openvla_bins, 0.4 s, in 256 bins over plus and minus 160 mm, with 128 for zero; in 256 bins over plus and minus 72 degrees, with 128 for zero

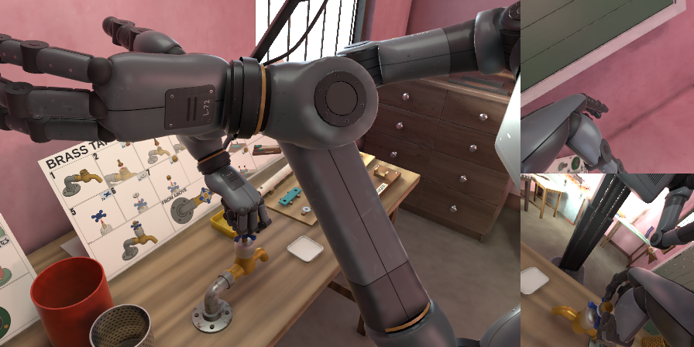R -32 110 833, -2 84 54, 75 37 -55, 8, tips 17 28 108, 25 62 109, 6 44 75, -13 40 66. L -158 -103 329, -86 -41 31, 49 -46 74, 96, tips 17 13 122, 29 -106 123, 6 -107 125, -18 -107 121. Base. Camera 721, 0 -84 -55

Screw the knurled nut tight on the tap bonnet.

129 128 128 128 106 113 18 128 126 128 128 124 128 128 128 128 128 128 128 128 128 128 128 128 128 255 128 128 128 128 128 128 128 128 128 128 128 128 128 128 128
